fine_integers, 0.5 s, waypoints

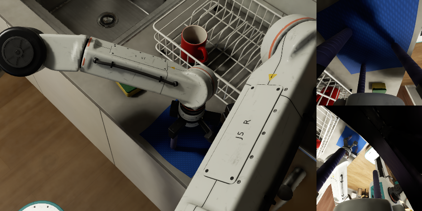R 599 -384 1259, 0 0 -100, 0 -100 0, 116. L 647 -203 924, 0 0 -100, -100 -3 0, 108. Camera 257 -452 1875, 36 34 -87, 70 -72 1
59916,-38435,125853,-31397,16,30,11600,64687,-20292,92406,22528,-21879,-38,10771

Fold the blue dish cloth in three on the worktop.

59887,-38427,125863,-31405,17,17,11600,62245,-20048,92128,22404,-22066,-16,10771
